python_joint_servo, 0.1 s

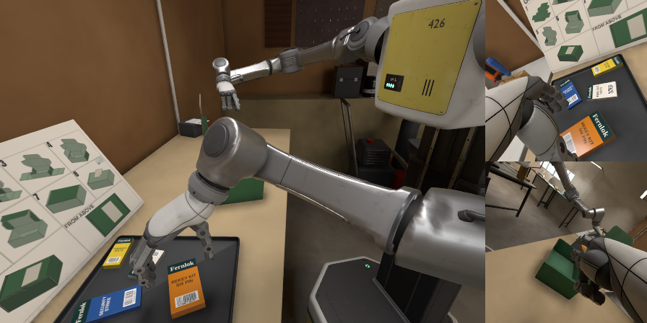R joints 30 77 -37 77 -46 81 84, 525 -416 1022, -1 24 -97, 0 97 24, 0, tips 30 105 101, 29 155 105, 5 37 83, -10 34 77. L joints 48 44 -57 101 28 -78 73, 710 206 928, 0 0 -100, -98 -18 0, 85, tips 10 0 134, 25 -101 136, 6 -101 136, -11 -102 131. Torso joints 784. Camera 636 527 1263, -14 -89 -43, -98 17 -4
right.servo_j([0.517, 1.345, -0.646, 1.346, -0.797, 1.421, 1.465])
right.gripper.move(0.000)
right.move_thumb(0.030, 0.105, 0.101)
right.move_index(0.029, 0.155, 0.105)
right.move_middle(0.005, 0.037, 0.083)
right.move_ring(-0.010, 0.034, 0.077)
left.servo_j([0.829, 0.771, -0.991, 1.768, 0.490, -1.364, 1.281])
left.gripper.move(0.085)
left.move_thumb(0.010, 0.000, 0.134)
left.move_index(0.025, -0.101, 0.136)
left.move_middle(0.006, -0.101, 0.136)
left.move_ring(-0.011, -0.102, 0.131)
torso.move(0.784)

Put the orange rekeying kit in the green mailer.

right.move_index(0.029, 0.154, 0.105)
left.servo_j([0.824, 0.769, -0.993, 1.762, 0.485, -1.356, 1.281])
left.move_thumb(0.010, 0.001, 0.134)
left.move_index(0.025, -0.101, 0.135)
left.move_middle(0.006, -0.101, 0.135)
left.move_ring(-0.011, -0.103, 0.131)
